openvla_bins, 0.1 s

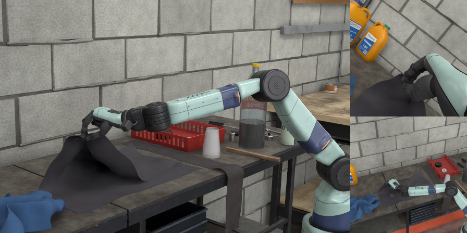R -266 59 1627, -63 66 40, -68 -72 12, 0, tips 16 41 123, 23 53 125, 7 54 125, -10 43 56, -22 42 51. Camera 1524, 2 -98 -22

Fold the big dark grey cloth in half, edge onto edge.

131 120 128 127 130 126 0 128 128 128 128 128 128 128 128 128 128 128 128 128 128 128
